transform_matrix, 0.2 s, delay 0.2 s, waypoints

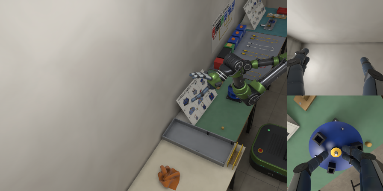R 477 14 916, 0 0 -100, -64 -77 0, 34, tips 0 -26 146, 12 26 147, -12 25 146. L 451 812 1694, 55 83 12, -4 17 -98, 126, tips 0 75 145, 12 -74 147, -12 -74 146. Base. Camera 32 1551 2592, 50 -48 -72, -81 -55 -20
right matrix: 0.766 -0.643 -0.004 0.477 -0.643 -0.766 -0.002 0.014 -0.002 0.004 -1.000 0.916; gripper: 0.034; thumb: 0.000 -0.026 0.146; index: 0.012 0.026 0.147; middle: -0.012 0.025 0.146
left matrix: 0.837 -0.041 0.545 0.451 -0.531 0.175 0.829 0.812 -0.129 -0.984 0.125 1.694; gripper: 0.126; thumb: 0.000 0.075 0.145; index: 0.012 -0.074 0.147; middle: -0.012 -0.074 0.146
base: 0.000 0.000 0.000

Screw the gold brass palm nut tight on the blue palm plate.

right matrix: 0.771 -0.637 -0.002 0.484 -0.637 -0.771 0.002 0.009 -0.003 -0.001 -1.000 0.988; gripper: 0.035; thumb: 0.000 -0.026 0.145
left matrix: 0.837 -0.041 0.545 0.452 -0.531 0.175 0.829 0.812 -0.129 -0.984 0.124 1.694; middle: -0.012 -0.075 0.146
base: 0.000 0.000 0.001
